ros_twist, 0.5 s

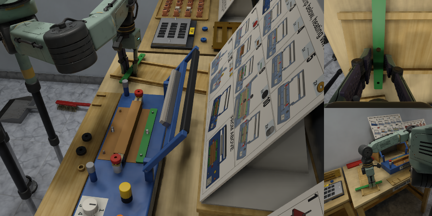R 516 132 30, 0 0 -100, 98 -19 0, 26. Base. Camera 793 -822 660, -13 76 -64, 99 14 -4

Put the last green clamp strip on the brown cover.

twist: {linear: {x: 0.000, y: 0.000, z: 0.000}, angular: {x: 0.00, y: 0.00, z: 0.00}}
gripper: {position: 0.012}
cmd_vel: {linear: {x: 0.000, y: 0.000}, angular: {z: 0.000}}
